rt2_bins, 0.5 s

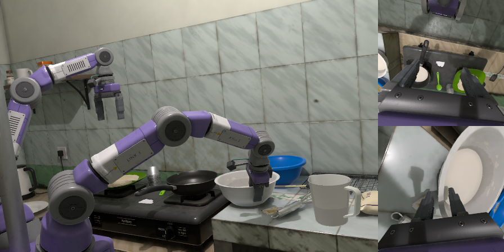R 550 -469 61, 38 32 -87, 66 56 50, 36. L 428 41 366, 0 0 -100, 0 100 0, 94. Camera -571 -963 459, 83 54 -12, 53 -84 -11

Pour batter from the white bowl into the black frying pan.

0 129 129 127 128 128 128 255 128 128 128 128 128 128 0
